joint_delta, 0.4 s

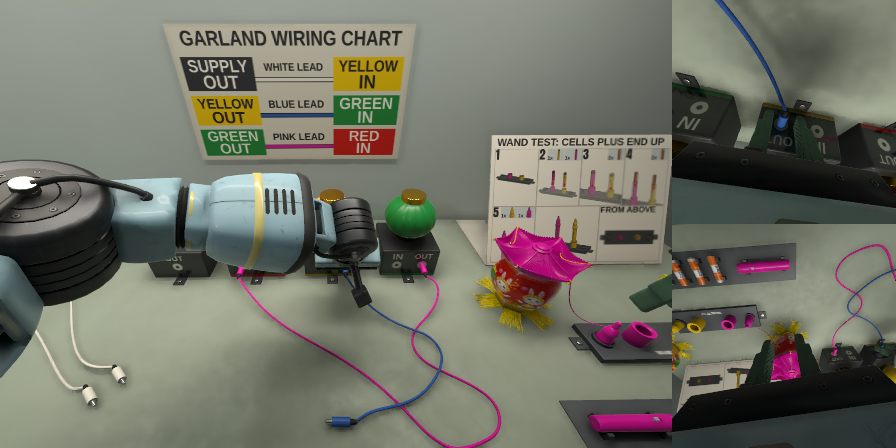R joints 134 80 -78 123 -82 97 -146, 428 -379 1022, 26 5 -97, -18 98 1, 30. L joints 131 4 -112 78 -107 65 -97, 634 -19 865, 50 1 -87, -1 100 0, 30. Torso joints 355. Base. Camera 220 0 1273, 82 0 -58, 0 -100 0

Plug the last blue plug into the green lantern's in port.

R502500501500501502500500 L555514510565531528528500 T499 B500500500
